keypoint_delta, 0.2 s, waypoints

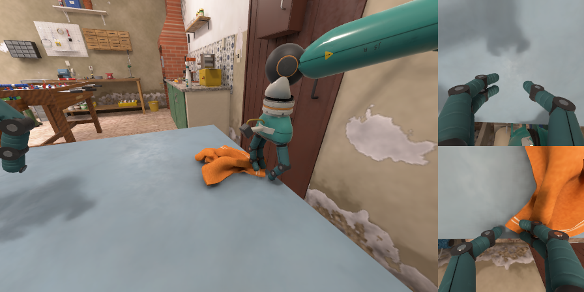R 119 228 334, -2 100 3, -44 -4 90, 28, tips 0 -24 145, 12 21 146, -12 22 147. L -282 101 154, 0 100 0, 92 0 39, 40, tips 0 29 145, 12 -28 147, -12 -28 147. Base. Head -23 26. Camera 248, 0 44 90, 100 0 0

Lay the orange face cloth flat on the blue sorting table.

R500503500498500504502500496t500500500i500501500m500501500 L500500500496500498504500502t500500500i500500500m500500500 B500500500
